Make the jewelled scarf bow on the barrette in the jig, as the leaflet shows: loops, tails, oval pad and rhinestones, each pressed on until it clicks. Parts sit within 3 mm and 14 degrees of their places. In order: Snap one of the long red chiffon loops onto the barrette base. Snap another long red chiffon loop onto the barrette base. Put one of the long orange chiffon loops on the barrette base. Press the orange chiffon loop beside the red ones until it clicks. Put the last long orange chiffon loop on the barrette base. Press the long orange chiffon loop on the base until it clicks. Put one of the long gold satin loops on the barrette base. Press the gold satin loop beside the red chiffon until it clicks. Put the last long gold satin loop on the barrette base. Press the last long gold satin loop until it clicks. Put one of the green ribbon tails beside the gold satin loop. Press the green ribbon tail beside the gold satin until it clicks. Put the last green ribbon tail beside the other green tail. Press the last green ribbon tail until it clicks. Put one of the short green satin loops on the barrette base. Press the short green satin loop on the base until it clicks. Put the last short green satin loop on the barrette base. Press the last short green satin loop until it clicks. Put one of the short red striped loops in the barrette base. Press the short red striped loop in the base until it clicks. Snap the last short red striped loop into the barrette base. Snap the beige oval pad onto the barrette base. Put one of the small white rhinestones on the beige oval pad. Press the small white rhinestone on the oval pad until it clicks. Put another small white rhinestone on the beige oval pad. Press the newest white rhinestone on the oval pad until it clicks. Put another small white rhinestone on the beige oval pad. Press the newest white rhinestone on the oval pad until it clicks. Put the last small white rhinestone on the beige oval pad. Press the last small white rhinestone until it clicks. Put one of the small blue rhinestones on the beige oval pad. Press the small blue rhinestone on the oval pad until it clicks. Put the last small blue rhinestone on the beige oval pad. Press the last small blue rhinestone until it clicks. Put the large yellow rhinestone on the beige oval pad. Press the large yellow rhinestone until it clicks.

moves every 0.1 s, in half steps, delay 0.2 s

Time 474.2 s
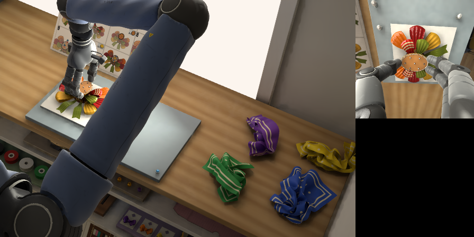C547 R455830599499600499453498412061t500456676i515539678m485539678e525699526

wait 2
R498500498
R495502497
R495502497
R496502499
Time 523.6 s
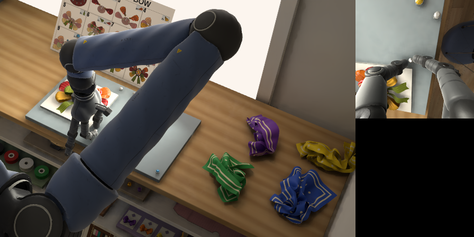C547 R466842560506599512452513413059t500473677i515504674m485604673e543699510

hold
Rm500502499
Rm500503498
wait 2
Rm500503498
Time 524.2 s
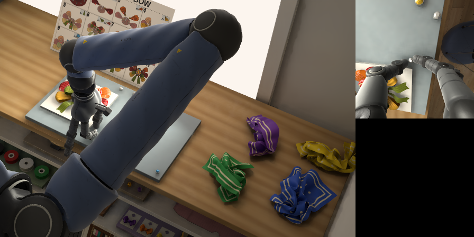C547 R466841560506599512452513413060t500473678i515504674m485606671e543699510

Rm500503498
Rm500503498
Rm500503498
Rm500503498
Rt500502500m500501499
Rm500501499
hold
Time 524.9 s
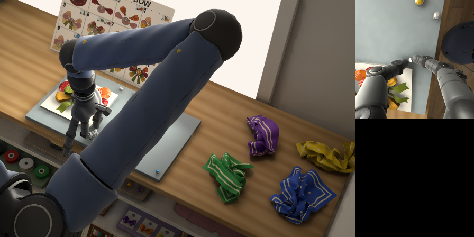C547 R466841560506599512452514413062t500473678i515504674m485611668e543699510

Rm500499500
Rt500501500
Rm500498501
hold
Rm500499501
Rm500499501
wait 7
Rt500498500
hold
Rt500499499
Rt500498500
R498500500t500498500
Rt500496501
hold
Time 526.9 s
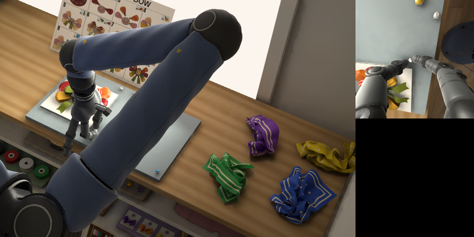C547 R466842560506599512452513413062t500472677i515504674m485608669e543699511

Rt500495501
hold
Rt500496501
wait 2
R498498498
Rt500499500
hold
Rt500502500
Rt500503500
hold
Rt500503499
R498498498
Rt500503500
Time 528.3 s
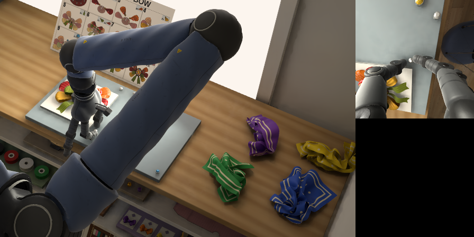C547 R466841560506599512452513413063t500471677i515504674m485608669e543699510

hold
hold
Rt500502500
hold
Rt500502500
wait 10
R498498498
hold
hold
R496498501t500502500
hold
hold
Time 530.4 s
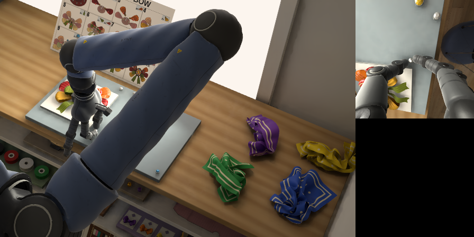C547 R466841560506599512452513413060t500473678i515504674m485608669e543699510

R498498498
Rt500506499
Rt500507498
Rt500507498
Rt500507498
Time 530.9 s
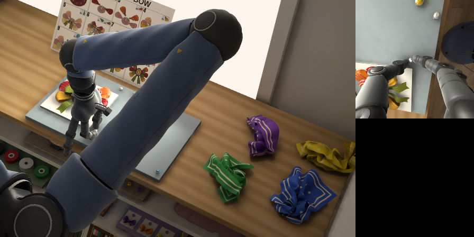C547 R466841560506599512452513413056t500477678i515504674m485608669e543699510

Rt500506498
hold
Ri500498499
Rt500502499i500497499
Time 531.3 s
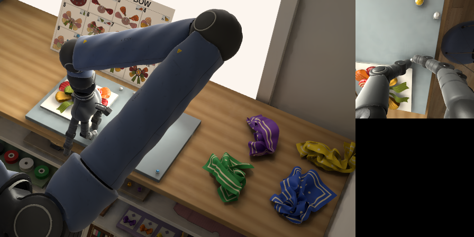C547 R466841560506599512452513413053t500481676i515505674m485608669e543699510

Rt500501500
Rt500499501i500496499
hold
hold
